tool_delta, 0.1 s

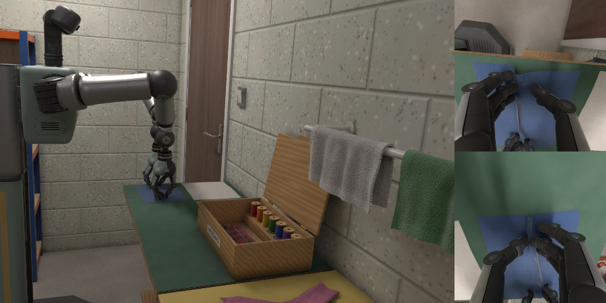R -232 508 1547, 0 100 0, -94 0 -33, 0, tips 0 -10 145, 23 20 147, 0 6 140, -23 17 147. L -284 509 1706, 0 100 0, 94 0 35, 19, tips 0 9 144, 23 -36 146, 0 -28 146, -23 -34 146. Base. Camera 527, 1 20 98, 100 -6 0

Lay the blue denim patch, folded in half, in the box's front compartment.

R501499499500500500500t500504499i500496500m500493497r500500500 L500500499500500500507t500501501i500502500m500494501r500500500 B500500500
